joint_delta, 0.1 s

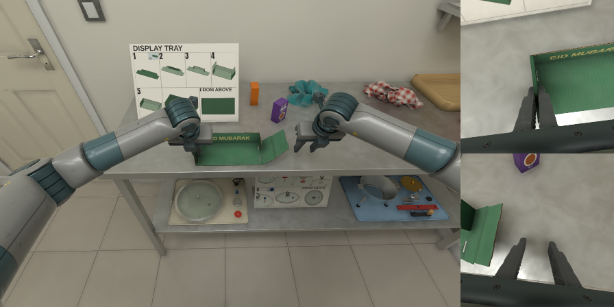R joints 63 45 -67 105 -128 82 54, 697 -262 897, 42 1 -91, 1 -100 0, 45. L joints 60 27 -66 102 -137 93 64, 692 117 885, 42 1 -91, 2 -100 0, 6. Torso joints 726. Base. Head 0 46. Camera 137 -1 1452, 69 0 -72, 0 -100 0

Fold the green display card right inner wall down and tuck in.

R504483498504493514514499 L500500500500500500500501 B500500500
